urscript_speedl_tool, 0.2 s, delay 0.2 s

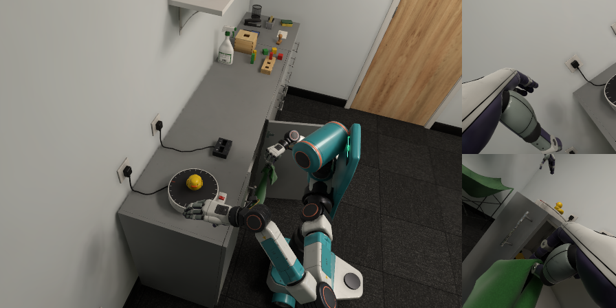R 324 1322 1131, -41 83 -39, -60 -56 -57, 0, tips 14 38 122, 23 49 119, 6 49 123, -8 29 64, -17 31 56. L -17 953 572, -47 87 14, 84 49 -25, 93, tips 15 10 122, 21 -103 119, 4 -105 123, -13 -106 119, -28 -102 98. Camera 2086, 6 74 67, 100 -9 0

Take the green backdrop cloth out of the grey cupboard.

speedl(in_tool([-0.002, 0.049, -0.078, 0.00, 0.00, 0.00]), a=5) # right
rq_move(255) # right
set_thumb([0.000, 0.000, 0.000]) # right
set_index([0.000, 0.000, 0.000]) # right
set_middle([0.000, 0.000, 0.000]) # right
set_ring([0.000, 0.000, 0.000]) # right
set_little([0.000, 0.000, 0.000]) # right
speedl(in_tool([0.000, -0.047, -0.084, 0.00, 0.00, 0.00]), a=5) # left
rq_move(0) # left
set_thumb([0.000, 0.000, 0.000]) # left
set_index([0.000, 0.000, 0.000]) # left
set_middle([0.000, 0.000, 0.000]) # left
set_ring([0.000, 0.000, 0.000]) # left
set_little([0.000, 0.000, 0.000]) # left
